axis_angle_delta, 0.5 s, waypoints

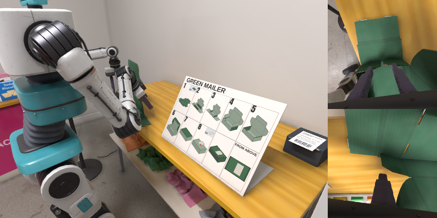R 485 -17 844, 56 4 -83, 22 96 19, 0. L 470 294 859, 2 0 -100, 96 -27 2, 53. Base. Camera -77 -778 1264, 60 68 -42, 74 -67 -3

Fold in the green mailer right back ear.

right position: -3.7 2.2 -2.3; rotation: 0.13 -0.24 0.96 0.3; gripper: 0.0
left position: 0.0 0.0 -1.0; rotation: -0.13 0.98 -0.12 0.6; gripper: 5.4
base: 0.0 0.0 0.0
